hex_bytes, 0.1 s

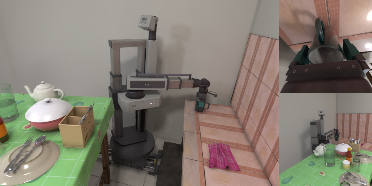R 545 657 1267, 0 100 0, -26 0 -97, 94. Base. Camera 729, 1 41 91, 100 -3 0

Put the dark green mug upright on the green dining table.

800800811800800800000800800800
